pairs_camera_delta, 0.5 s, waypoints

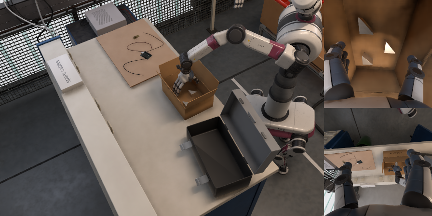R 420 -658 1969, -21 71 67, 48 67 -56, 126, tips 0 -75 145, 23 74 147, 0 74 147, -23 74 147. L 154 -132 2042, 8 60 79, 88 -42 24, 126, tips 0 82 141, 23 -80 143, 0 -80 143, -23 -80 143. Camera 2525, -7 -61 -79

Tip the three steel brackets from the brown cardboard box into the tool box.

R: position x=+0 y=+0 z=+0 index index_x=+0 index_y=+0 index_z=+0 | L: position x=+1 y=+15 z=+20 rotation rx=+0.0 ry=-0.5 rz=+0.4 thumb thumb_x=+0 thumb_y=+21 thumb_z=-16 index index_x=+0 index_y=-22 index_z=-14 middle middle_x=+0 middle_y=-22 middle_z=-14 ring ring_x=+0 ring_y=-22 ring_z=-14
